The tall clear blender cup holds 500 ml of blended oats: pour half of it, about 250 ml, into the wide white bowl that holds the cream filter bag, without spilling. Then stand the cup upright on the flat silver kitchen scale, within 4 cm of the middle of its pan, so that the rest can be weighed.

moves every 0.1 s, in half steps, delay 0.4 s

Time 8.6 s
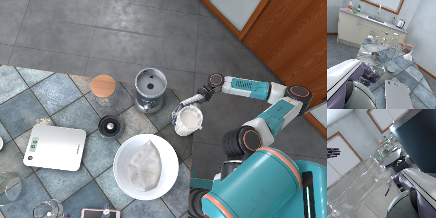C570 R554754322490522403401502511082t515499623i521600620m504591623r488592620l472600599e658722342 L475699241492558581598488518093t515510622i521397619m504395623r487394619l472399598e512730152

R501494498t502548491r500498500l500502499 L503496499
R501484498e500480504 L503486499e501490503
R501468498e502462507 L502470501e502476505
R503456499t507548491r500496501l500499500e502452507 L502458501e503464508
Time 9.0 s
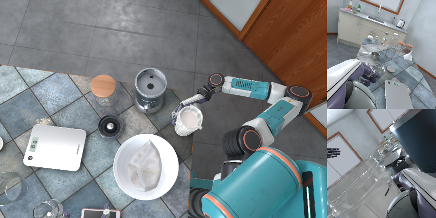C570 R554754322490522403401502511082t515499623i521601620m504591623r488592619l472599600e658722341 L475699241492558581598488518093t515510622i521397619m504395623r487394619l472399598e512730152

R502444501e503448508 L501450498e502458507
R500444500t508548491r500494501l500499500e502448507 L501448498e500456506
R500448500t508548491r501492501l500503498e502452507 L503452499e500458504
R502456501e500458504 L503460499e503464503
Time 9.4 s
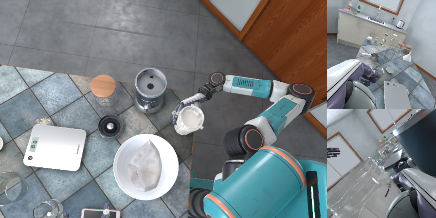C570 R554748322490522403401502511082t511499623i521601620m503592623r487593619l472601599e659715342 L475693241492558581598488518093t515510622i521397619m504395623r487394619l472399598e512725154

R500460500e501460503 L500464500e503466503
R500460500e501460503 L499462502e503466503
R502458501e500458504 L500460500e503462503
R502458501e500456504 L501460498e503464503
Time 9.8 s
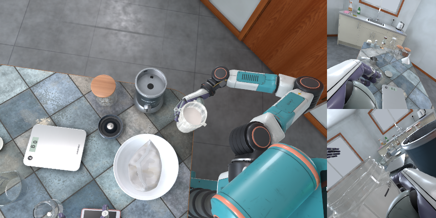C570 R554738322490522403401502511082t514499623i521601620m503592623r487592620l472601598e659707344 L475683241492558581598488518093t515510622i521397619m504395623r487394619l472399598e512717154

R501458498e500458504 L501460498e503464503
R501460498i499481503r500494500e500458504 L498462499e503464503
R500464500e498460506 L499468497e506470502
R500474500e498466506 L501478498e508478501
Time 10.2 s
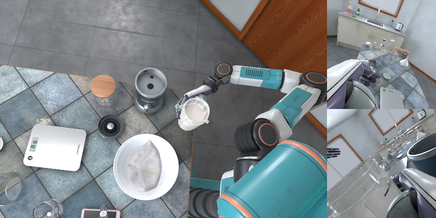C570 R554728322490522403401502511082t514499623i521600620m503592623r487592620l472602597e659695345 L475674241492558581598488518093t515510622i521397619m504395623r487394619l472399598e513707156

Rr500495500 L503490499e506490502
Rr500497500
hold
hold
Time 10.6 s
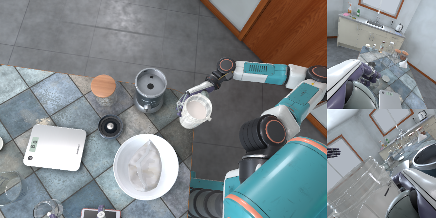C570 R554721322490522403401502511082t514499623i520601620m503592623r487592619l472602597e659687346 L474667241492558581598488518093t515510622i521397619m504395623r487394619l472399598e514700156

hold
R494490498502500501500
R484484496504500501500 L500498500
R471476491505500504500i501482503r501497501
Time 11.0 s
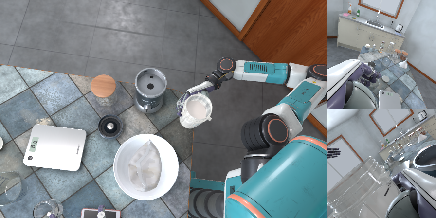C570 R554721322490522403401502511082t514499623i520601620m503592623r487592619l472603597e659687346 L475667241492558581598488518093t515510622i521397619m504395623r487394619l472399598e514700156

R458466486506502507500
R443458482507504509500
R430454477510506513500r500493501
R419456477513508516500
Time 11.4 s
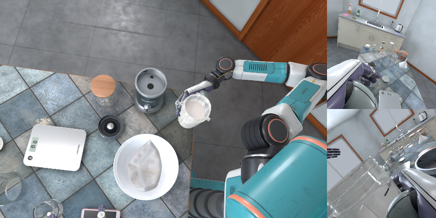C570 R552719321489524403401501511082t514499623i520601620m503592623r487592619l472603597e658686347 L475667241492558581598488518093t515510622i521397619m504395623r487394619l472399598e514700156

R414462477514514518500
R418472479518518520500
R424482481521522519500
R435496485519524516500
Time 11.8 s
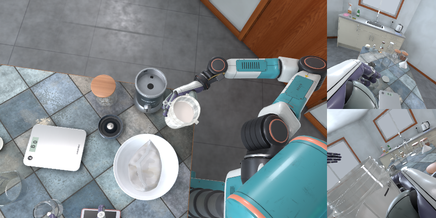C570 R535710316483530406402490514082t514499623i520601620m503592623r487592620l472603597e649688356 L475667241492558581598488518093t515510622i521397619m504395623r487394619l472399598e514700156

R447508488521524517500
R457520489524524516500i500483503r501495500
R461532491523524513500
R467542496523522511500e446486528
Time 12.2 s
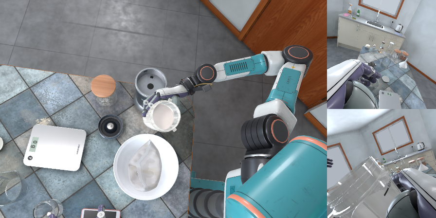C570 R519707313468538413406476525082t515499623i520601620m503591623r487592620l472603597e639688363 L474667241492558581598488518093t515510622i521397619m504395623r487394619l472399598e514700156

R475544499522518509500e421452538
R480550496522516509500e394428546
R483566493525514512500t503548491r500494500
R485578494528512511500
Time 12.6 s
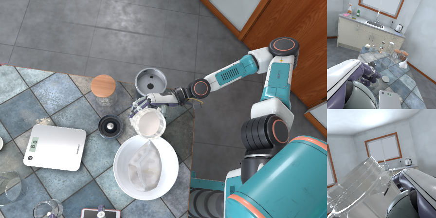C570 R508713311449546427415462535082t516499623i520601620m503591623r487591620l472603597e629687369 L475667241492558581598488518093t515510622i521397619m504395623r487394619l472399598e514700156

R486578497525510508500e365494505
R490562498523506507500t502548491i500477504m501487499r501498500e410516495
R497532501525502508500e459516495
R501508503525500508500e494510498
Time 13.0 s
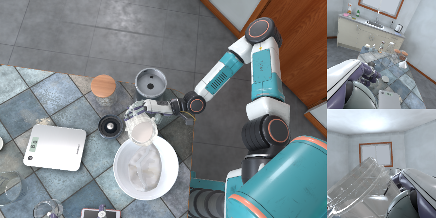C570 R503727311437553443423449537082t516499623i520601620m503591623r487591620l472603597e606675378 L475667241492558581598488518093t515510622i521397619m504395623r487394619l472399598e514700156

R501500503521500506500e503506499
R504500501516500504500
R504498501513500505500
R504498500511500504500e508504501
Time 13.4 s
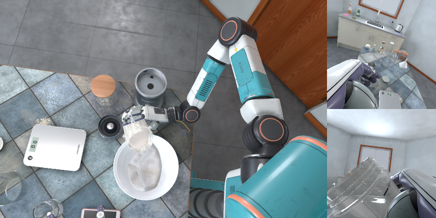C570 R501739311432558455428438530082t516499623i520600620m504591623r487591620l472603597e585675379 L474667241492558581598488518093t515510622i521397619m504395623r487394619l472399598e514700156

R503496499508500501500
R503496499508500501500
R503494499507500503500
R503496499507500503500e511506500
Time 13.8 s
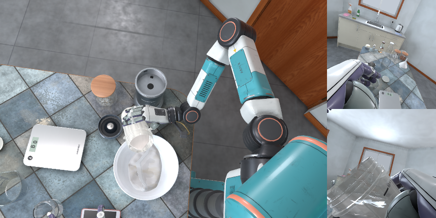C570 R501740312429560462430432522082t516499623i520600620m504591623r487591620l472603597e584677378 L474667241492558581598488518093t515510622i521397619m504395623r487394619l472399598e514700156

R503494499507500503500
R504494500508500501500
R502494501507500503500
R500496500507500503500
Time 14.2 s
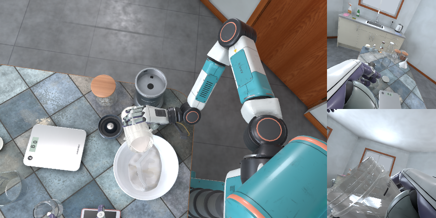C570 R501739312428561465431429518082t516499623i520600620m504591623r488591620l472603597e585678378 L474667241492558581598488518093t515510622i521397619m504395623r487394619l472399598e514700156

R501496498507500503500e504504500
R503494499507500503500e509506499
R504494500508500501500e509502499
R503494499510500502500e504500500
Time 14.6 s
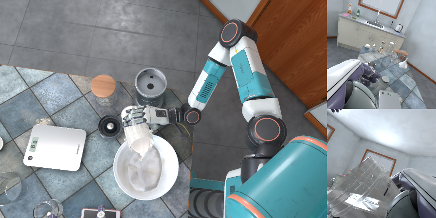C570 R501739312427561469433427514082t516499623i520600620m504591623r488591620l472603597e586678378 L474667241492558581598488518093t515510622i521397619m504395623r487394619l472399598e514700156

R503494499507500503500
R501494498507498503500
R503494499507500503500
R503494499507500503500
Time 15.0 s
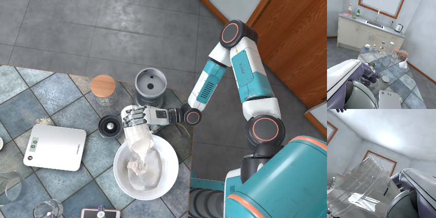C570 R501739312427562472434426511082t516499623i520600620m504591623r488591619l472603597e587679378 L474667241492558581598488518093t515510622i521397619m504395623r487394619l472399598e514700156

R503494497508500501500
R503494499508500501500
R503494499507500503500
R503494499507500503500
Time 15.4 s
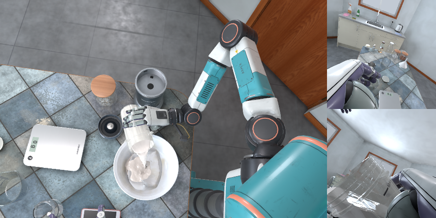C570 R501738312425561475436424506082t516499623i520600620m504591623r488591619l472603597e587679378 L474667241492558581598488518093t515510622i521397619m504395623r487394619l472399598e514700156

R503494497507500503500
R503494497506500502500
hold
hold
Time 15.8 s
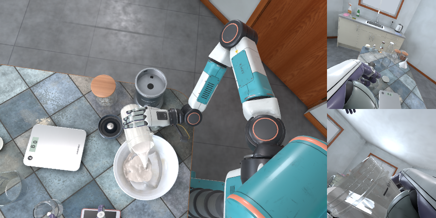C570 R501738312424562479437422501082t516499623i520600620m504591623r488592619l472603597e587679378 L474667241492558581598488518093t515510622i521397619m504395623r487394619l472399598e514700156

hold
hold
hold
hold
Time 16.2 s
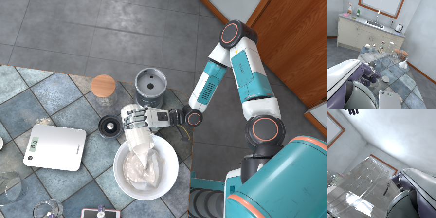C570 R501737311423561480438422500082t516499623i520600620m504591623r488592619l472603597e586679378 L474667241492558581598488518093t515510622i521397619m504395623r487394619l472399598e514700156

hold
R500498500498500499500
R499500502493500497500
R501502503485500494500
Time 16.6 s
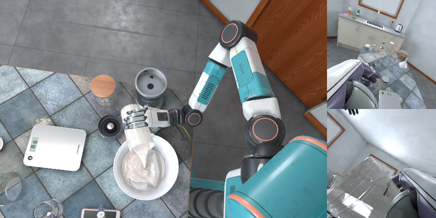C570 R501737311423561480438422500082t516499623i520600620m504591623r488592619l472603597e586679378 L474667241492558581598488518093t515510622i521397619m504395623r487394619l472399598e514700156

R503504503478500491500
R500506504471500491500
R500504504469500490500
R501500503469500490500
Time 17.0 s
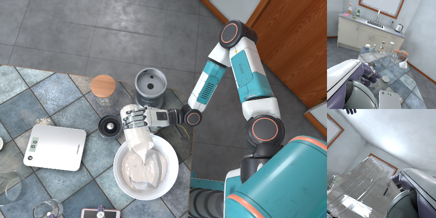C570 R501738311425562476436424504082t516499623i520600620m504591623r488592619l472603597e587679378 L475667241492558581598488518093t515510622i521397619m504395623r487394619l472399598e514700156

R502494501469500490500
R501490498472500489500
R501488496476500490500
R501490496484500496500
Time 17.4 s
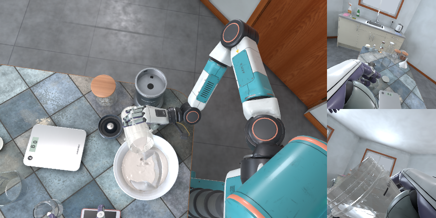C570 R501739312429561464431430519082t516499623i520600620m504591623r488592619l472603597e587679378 L474667241492558581598488518093t515510622i521397619m504395623r487394619l472399598e514700156

R503494499494500498500
hold
hold
R501498498
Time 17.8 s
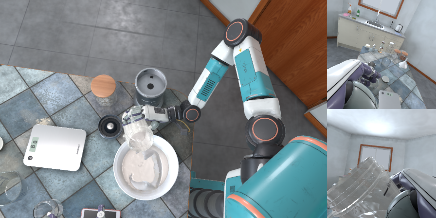C570 R501738311433557452426441533082t516499623i520600620m504591623r488592619l472603597e590678379 L474667241492558581598488518093t515510622i521397619m504395623r487394619l472399598e514700157

hold
R500498500500500500500
R493492497496500500500
R481484493490500498500
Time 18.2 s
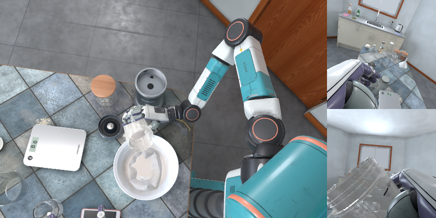C570 R501737311434557451426442533082t516499623i520600620m504591623r488592619l472603597e590677379 L474667241492558581598488518093t515510622i521397619m504395623r487394619l472399598e514700156

R466476489485502494500
R454474486480502492500
R442472484475504492500
R434476483471506491500
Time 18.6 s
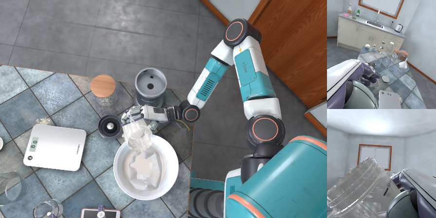C570 R499736310434555448425444536082t516499623i520600620m504591623r488592619l472603597e589678379 L475667241492558581598488518093t515510622i521397619m504395623r487394619l472399598e514700156

R428480480469506490500
R427488482469508492500
R427492484469510492500
R425496483469510492500
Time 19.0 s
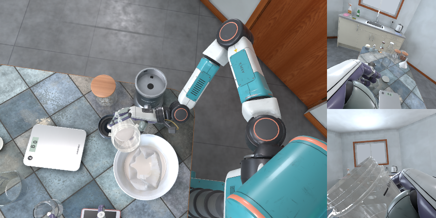C570 R488731307436550441423455546082t516499623i520600620m504591623r488592619l472603597e583678378 L475667241492558581598488518093t515510622i521397619m504395623r487394619l472399598e514700156

R425502483469510492500
R426508486470512495500e436520471
R427512489470512495500e438520467
R431514490470512495500e444520467
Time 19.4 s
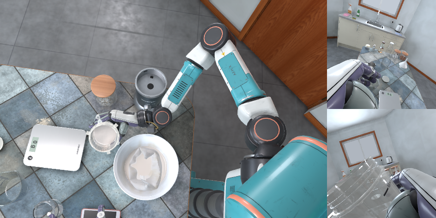C570 R472729302435538434424474559082t515499623i520600620m504591623r488592619l472603597e570682375 L474667241492558581598488518093t515510622i521397619m504395623r487394619l472399598e514700156

R428522487475512497500
R418528485484512498500
R413536487493512497500t505548491
R419538492500510500500
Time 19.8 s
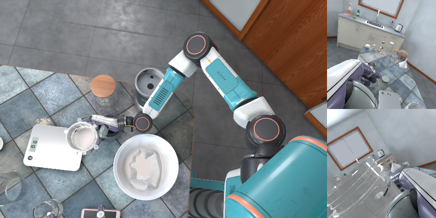C570 R453732299431523432429496570082t514499623i520600620m504591623r488592619l472603597e553687367 L475667241492558581598488518093t515510622i521397619m504395623r487394619l472399598e514700157

R437538497502506501500e453526449
R452534501502504501500e466518461
R473526504503504499500
R488518504t506548491
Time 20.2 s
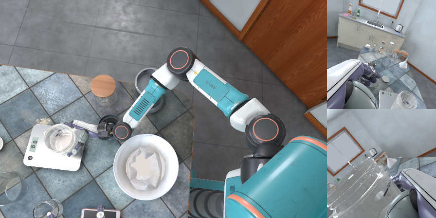C570 R434739296426519436435502576082t514499623i520600620m504591623r488592619l472603597e540695355 L474667241492558581598488518093t515510622i521397619m504395623r487394619l472399598e514700156

R497510503
R500508500
R503506499500500500500
R502504501
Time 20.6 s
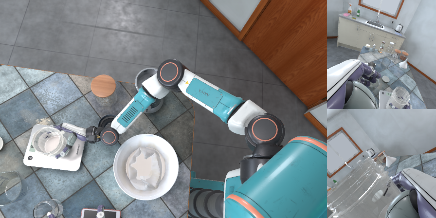C570 R426746296424519437437502577082t515499623i520600620m504591623r488592619l472603597e535698349 L474667241492558581598488518093t515510622i521397619m504395623r487394619l472399598e514700156

R501502503
hold
hold
hold
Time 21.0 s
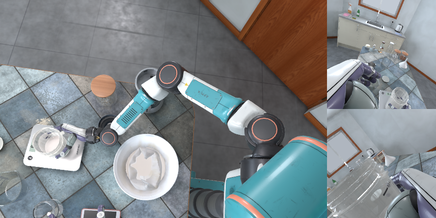C570 R426748296424519437437502577082t516499623i520600620m504591623r488592619l472603597e535700348 L474667241492558581598488518093t515510622i521397619m504395623r487394619l472399598e514700156

hold
hold
R503496499
hold
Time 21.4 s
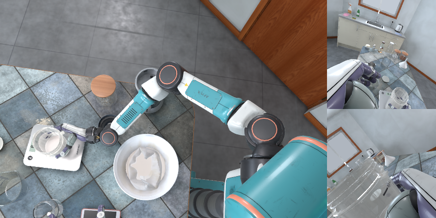C570 R426748297424519437437502577082t516499623i520600620m504591623r488592619l472603597e535700348 L474667241492558581598488518093t515510622i521397619m504395623r487394619l472399598e514700156

R503496499
hold
hold
R502502501
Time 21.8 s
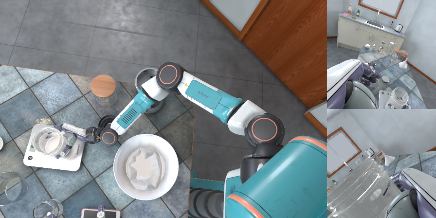C570 R426748297424519437437502577082t516499623i520600620m504591623r488592619l472603597e535700348 L474667241492558581598488518093t515510622i521397619m504395623r487394619l472399598e514700156

R499506502
R501504503
R502498501
hold
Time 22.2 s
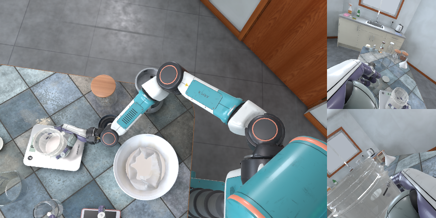C570 R426748296424519437437502577082t516499623i520600620m504591623r488592619l472603597e535700348 L475667241492558581598488518093t515510622i521397619m504395623r487394619l472399598e514700156

hold
R501498498t504538496i499483503m500490499r500498500
Rt501513501i500494502m500497500r500499500
Rt500499500i500501500m500501500r500501500
